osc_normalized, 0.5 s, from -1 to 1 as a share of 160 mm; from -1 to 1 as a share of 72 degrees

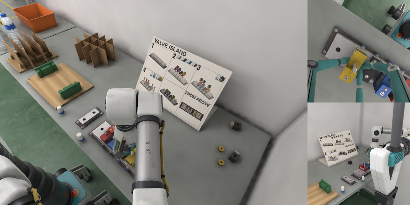R 347 -330 71, 2 -1 -100, -3 100 -1, 18, tips 0 -30 199, 3 6 196, -6 6 196. Base. Camera 172 -570 696, 51 42 -75, 65 -76 2

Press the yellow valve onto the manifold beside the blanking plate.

[-0.007, 0.008, -0.014, 0.006, -0.010, 0.007, 0.78, 0.000, 0.000, 0.000, 0.000, 0.000, 0.000, 0.000, 0.000, 0.000, 0.000, 0.000, 0.000]
